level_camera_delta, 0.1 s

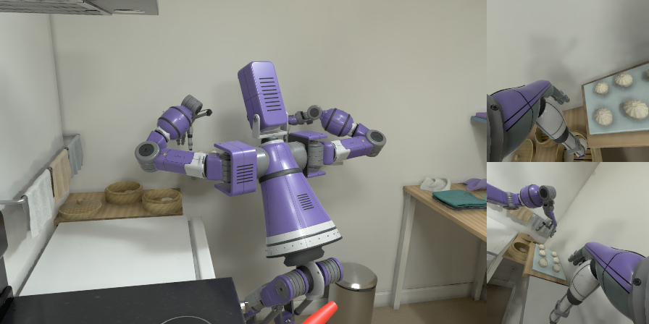R 150 429 1830, -46 88 8, -87 -47 16, 96, tips 15 -12 123, 21 106 124, 4 106 125, -13 107 122. L -250 454 1739, -1 100 1, 53 1 -85, 91, tips 15 7 124, 24 -97 127, 6 -101 125, -10 -40 65. Base. Camera 724, 1 29 96, 100 -2 0

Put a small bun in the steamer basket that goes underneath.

R500501500500500500500 L520518516502501501491t500495500i500504498m500505500r500500500 B500500500
